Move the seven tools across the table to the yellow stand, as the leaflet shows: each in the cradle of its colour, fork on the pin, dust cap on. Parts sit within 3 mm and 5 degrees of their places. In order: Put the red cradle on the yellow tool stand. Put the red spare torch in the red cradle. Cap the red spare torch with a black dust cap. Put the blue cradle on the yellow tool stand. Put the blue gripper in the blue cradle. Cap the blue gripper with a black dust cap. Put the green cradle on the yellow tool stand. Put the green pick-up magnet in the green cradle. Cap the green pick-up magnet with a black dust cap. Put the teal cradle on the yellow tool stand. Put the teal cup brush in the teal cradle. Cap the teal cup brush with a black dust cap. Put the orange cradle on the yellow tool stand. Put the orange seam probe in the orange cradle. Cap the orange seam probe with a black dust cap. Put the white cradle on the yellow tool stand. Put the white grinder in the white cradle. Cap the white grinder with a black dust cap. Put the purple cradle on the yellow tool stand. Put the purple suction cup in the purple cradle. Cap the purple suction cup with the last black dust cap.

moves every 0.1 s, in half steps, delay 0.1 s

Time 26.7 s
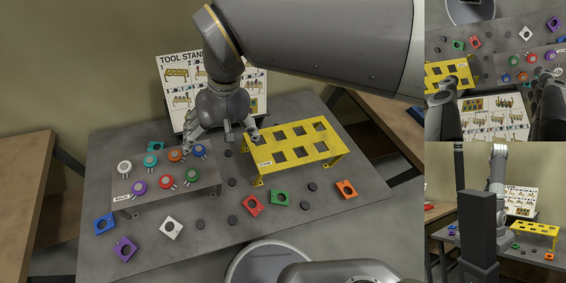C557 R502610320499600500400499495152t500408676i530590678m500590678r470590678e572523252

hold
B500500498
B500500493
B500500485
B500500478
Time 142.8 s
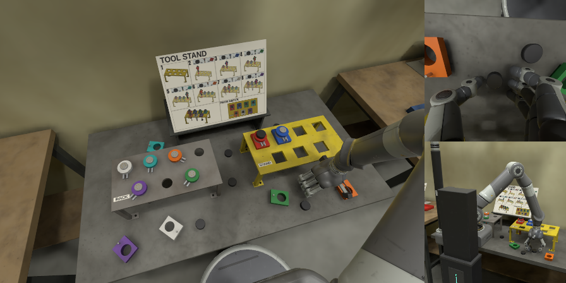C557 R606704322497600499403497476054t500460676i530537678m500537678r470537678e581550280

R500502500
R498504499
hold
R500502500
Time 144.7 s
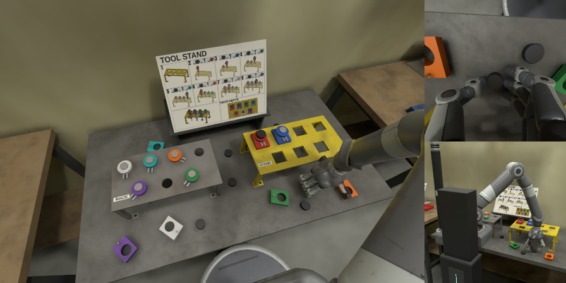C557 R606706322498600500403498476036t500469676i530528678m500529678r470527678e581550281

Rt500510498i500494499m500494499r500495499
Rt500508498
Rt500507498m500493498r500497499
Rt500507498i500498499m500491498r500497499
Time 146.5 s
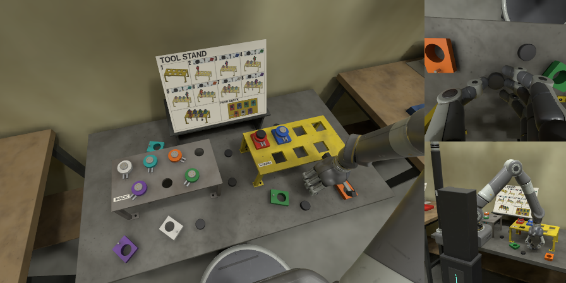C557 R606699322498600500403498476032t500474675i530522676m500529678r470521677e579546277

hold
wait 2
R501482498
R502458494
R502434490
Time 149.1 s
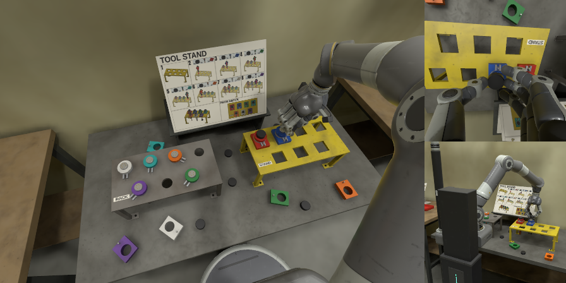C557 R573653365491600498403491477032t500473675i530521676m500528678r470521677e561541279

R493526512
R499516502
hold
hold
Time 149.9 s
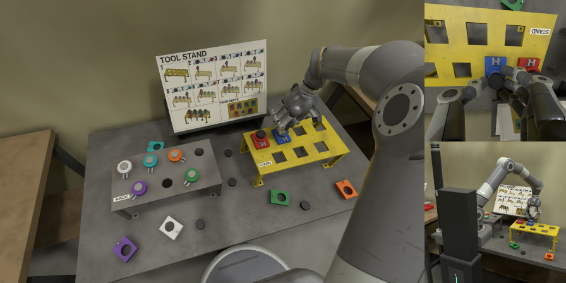C557 R571658368490600499403490477032t500473675i530521676m500528678r470521677e560544283

R498506499
R498506499
R498506499
hold
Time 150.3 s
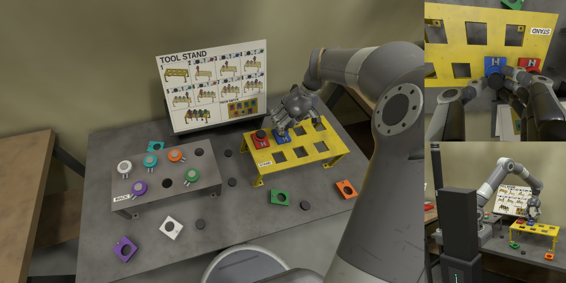C557 R570659368490600499403490477032t500473675i530521676m500528678r470521677e560544283

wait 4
R501500498
hold
R501502498
R501504498
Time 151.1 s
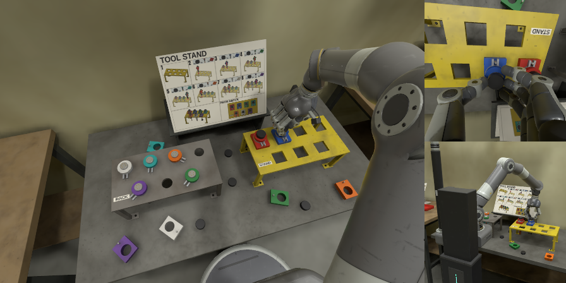C557 R570659368490600499403490477032t500473675i530521676m500528678r470521677e560544283

R500506500
R500504500
R500504500
R500506500
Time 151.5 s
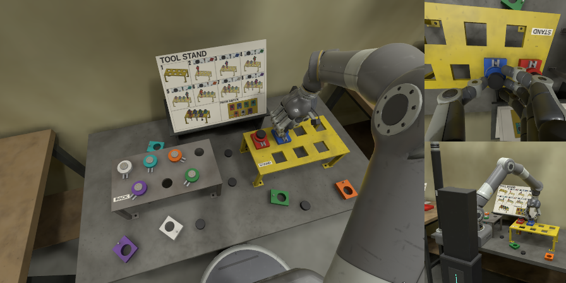C557 R570660368490600499403490477032t500473675i530521676m500528678r470521677e561544283

R500506500
R499506502
R499506502
R500506500
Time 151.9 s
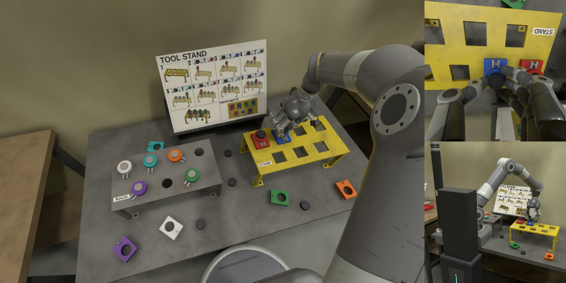C557 R570662368490600499403490477032t500473675i530521676m500528678r470521677e561545284

hold
R500500500
hold
hold
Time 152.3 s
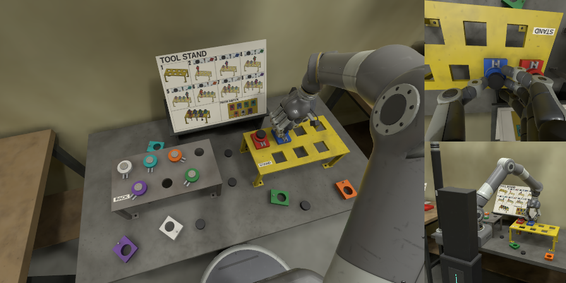C557 R570662368490600499403491477031t500474675i530521676m500528678r470521677e561545284

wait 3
Rt500504499m500492498
Rt500502499m500497499
Rt500499500i500501500m500501500r500501500
Rt500498500i500502500m500502500r500502500
Rt500496500i500504500m500503500r500504500
Rt500495500i500505500m500504500r500505500
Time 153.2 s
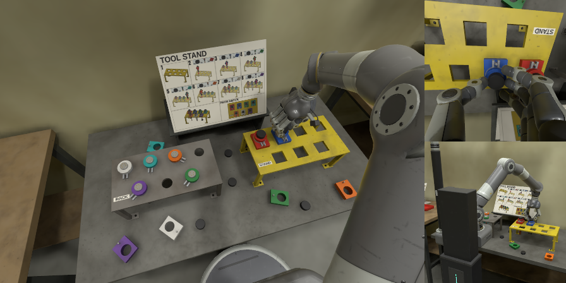C557 R570662368490600499403491477034t500473675i530521676m500530678r470522677e561545284

Rt500491501i500510501m500506500r500510501
Rt500493501i500509501m500503500r500509501
Ri500508501m500501500r500508501
hold
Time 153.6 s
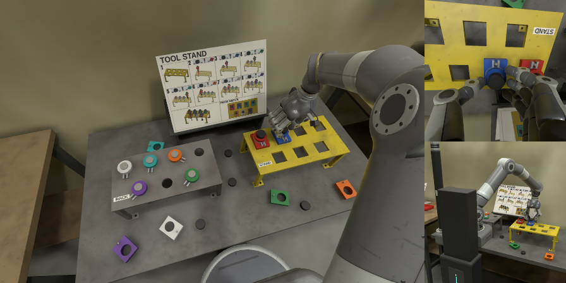C557 R570662368490600499403490477046t500466676i530530677m500535678r470530677e561545284

hold
hold
R500480500t500492500i500508501m500506500r500508500
R499458497t500489500i500511501m500509500r500511500
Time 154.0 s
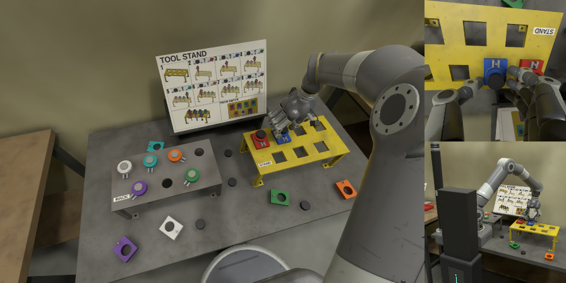C557 R570662368490600499403490477048t500464676i530534678m500535678r470534678e561545284

R498446484500506500500
R497448471500512500500i500505500r500505500
R497466462498522499500
R497488455498532499500
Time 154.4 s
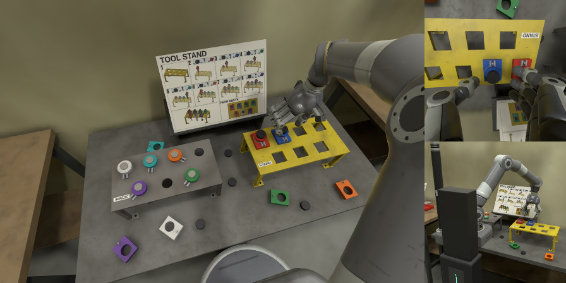C557 R570651364490600500402491483066t500454676i530544678m500543678r470544678e559539277

R499498456497536501500m500501500
R499498456497536501500
R502500455498534499500
R500500454500534500500
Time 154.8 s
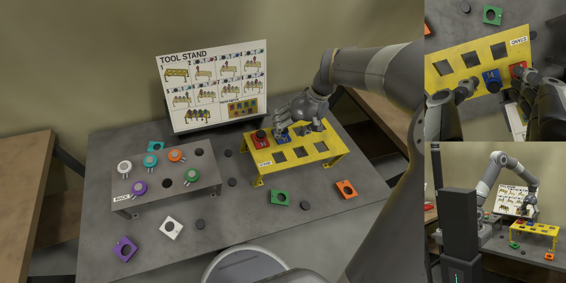C557 R570650354491600502401491511067t500453676i530544678m500544678r470544678e556533270

R499498456499534502500
R499498458497534501500
R499500458498534499500
R499502456498536499500
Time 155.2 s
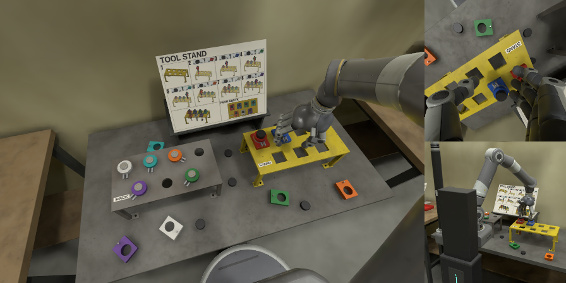C557 R569650345491600503406490534068t500453676i530544678m500544678r470544678e554529262

R497500455497534501500
R497498457497534501500
R499500458498534499500
R499500458498534499500
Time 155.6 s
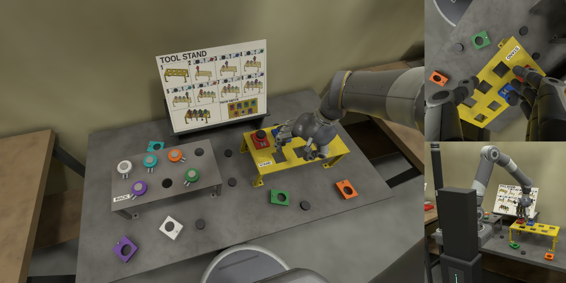C557 R569650335492600505419491558068t500453676i530544678m500544678r470544678e551525254

R499500458498534499500
R499502456498536499500
R499502456498536499500
R499500458497534501500
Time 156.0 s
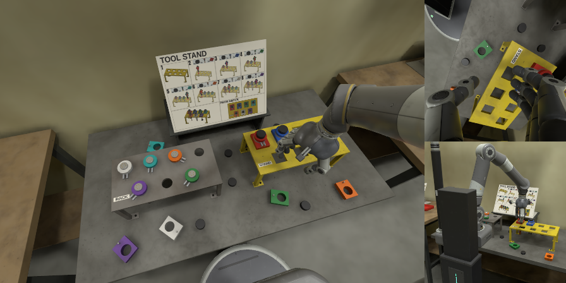C557 R569650324494600506441492581068t500453676i530544678m500544678r470544678e549522246

R499502458497534501500
R499504458498534499500
R499506458498534499500
R498510460498534499500
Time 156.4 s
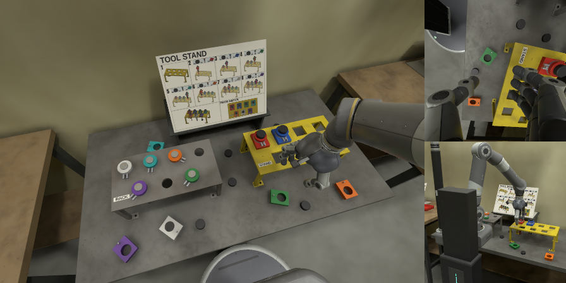C557 R568651316496600507462492592068t500453676i530544678m500544678r470544678e548520238

R497518462496534498500
R498524464496534498500
R499530471498534499500
R501536478498536499500
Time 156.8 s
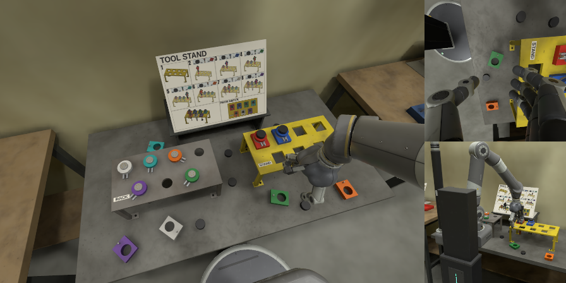C557 R568655307498600506491494599068t500453676i530544678m500544678r470544678e547520233

R499540487498536499500
R500546496498532499500
R498564499500518500500
R497582503
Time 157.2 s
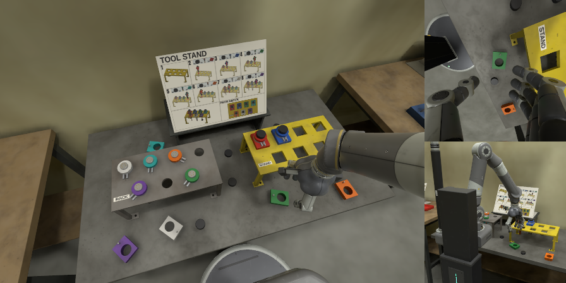C557 R568665305500600504517496598068t500453676i530544678m500544678r470544678e548521239

R497592501
R498592499
R499578502
R500564504
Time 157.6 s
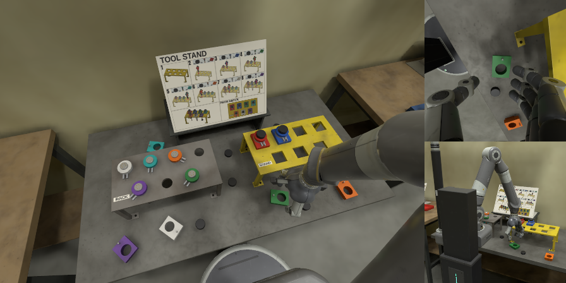C557 R567686305500600504518496598068t500453676i530544678m500544678r470544678e550527258

R499548506
R498534506
R499516502
R500504500
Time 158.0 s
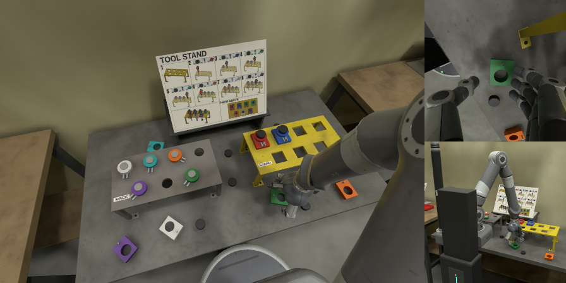C557 R567695306500600505517496598068t500453676i530544678m500544678r470544678e554533270

hold
hold
R502500501
R504504502
R503508503500502500500
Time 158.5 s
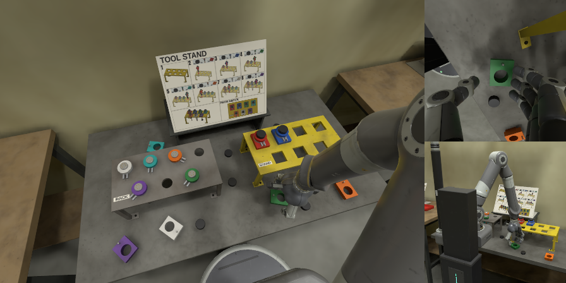C557 R567695306500600505517495598068t500453676i530544678m500544678r470544678e554534270

R502510505
R499510506
R499508506501500498500
R498508506
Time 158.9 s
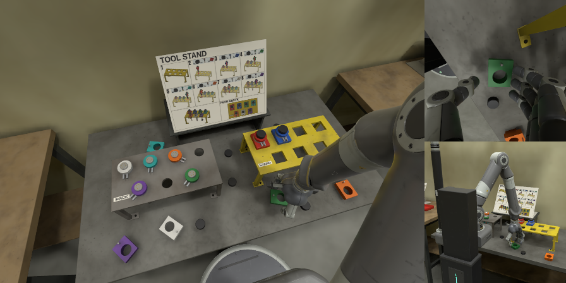C557 R568697307500600505518495598068t500453676i530544678m500544678r470544678e555535273

R498508506
R499508506
R499510506
R498510506
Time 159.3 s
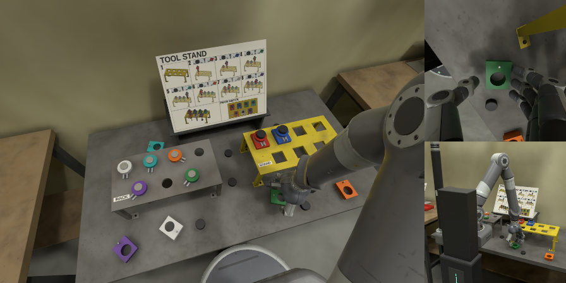C557 R567699308501600505518495598068t500453676i530544678m500544678r470544678e555537275

R498508506
R498508506
R498510506
R500510504
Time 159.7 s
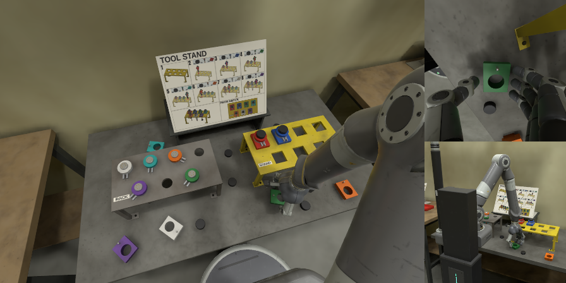C557 R567701310501600505518495598068t500453676i530544678m500544678r470544678e555538277

R501510503
R500508500
R500506500
hold
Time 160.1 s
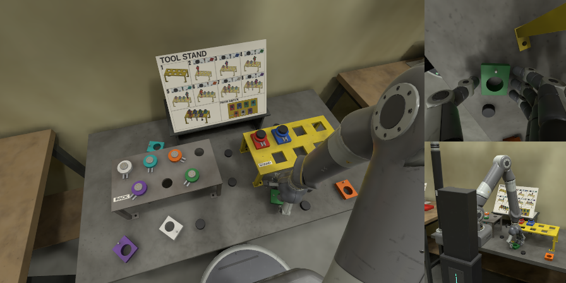C557 R567704311501600505518495598068t500453676i530544678m500544678r470544678e556540279

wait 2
Rt500505500i500495500m500495500r500495500
Rt500503500i500499500m500499500r500499500
Rt500505499i500497499m500497499r500498500
Rt500504500i500496500m500496500r500496500
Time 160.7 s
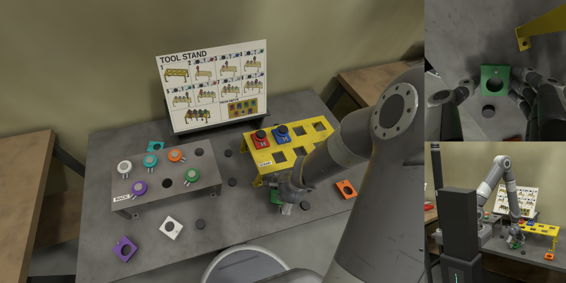C557 R567704311501600505518495598063t500456676i530542678m500542678r470542678e556540280

Rt500505500i500495500m500495500r500495500
Rt500505500i500495500m500495500
Rt500505500i500495500m500495500r500495500
Rt500503500i500498500m500499500r500499500
Rt500509498i500496499m500496499r500496499
Rt500515497i500493499m500493499r500493499
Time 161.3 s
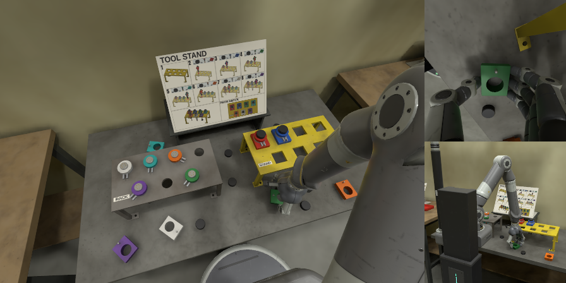C557 R567704310501600505518495598053t500461676i530537678m500537678r470538678e556540280

Rt500516496i500492498m500492498
Rt500517496i500491498m500491498r500491498
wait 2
R501484492
R504464485
R507442475
